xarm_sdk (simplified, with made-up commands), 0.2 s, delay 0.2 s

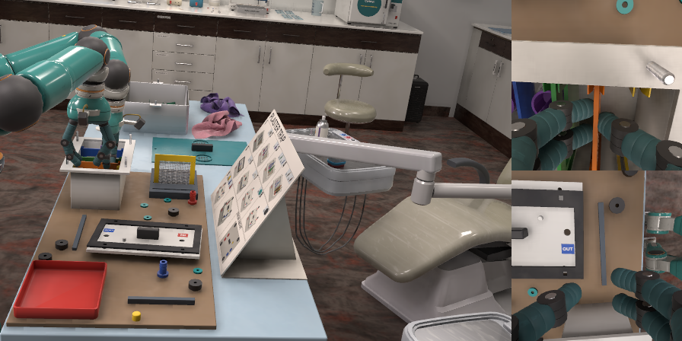R 400 -108 199, -4 1 -100, -100 0 4, 24, tips 0 -21 145, 12 20 147, -12 20 146. L 424 82 116, -7 5 -100, -2 -100 -5, 0, tips 0 8 145, 12 -9 146, -12 -8 147. Base. Camera 571 -1431 720, 14 92 -37, 99 -11 10
right.set_servo_cartesian([400.4, -107.9, 199.5, 178.0, 0.8, -90.1])
right.set_gripper_position(161)
right.move_thumb(0.0, -21.1, 145.2)
right.move_index(11.5, 19.6, 146.6)
right.move_middle(-11.5, 20.1, 146.0)
left.set_servo_cartesian([424.4, 82.4, 116.4, -177.0, 4.2, -1.0])
left.set_gripper_position(0)
left.move_thumb(0.0, 7.8, 144.9)
left.move_index(11.5, -8.6, 146.1)
left.move_middle(-11.5, -8.2, 146.6)
base.move(0.0, 0.0, 0.0)

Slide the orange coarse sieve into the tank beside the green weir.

right.set_servo_cartesian([398.9, -176.0, 206.6, 178.6, 0.3, -90.1])
right.move_thumb(0.0, -21.2, 145.2)
left.set_servo_cartesian([440.2, 85.4, 152.6, -177.0, 3.7, -1.0])
left.set_gripper_position(49)
left.move_thumb(0.0, 12.3, 144.3)
left.move_index(11.5, -13.9, 145.7)
left.move_middle(-11.5, -13.5, 146.2)
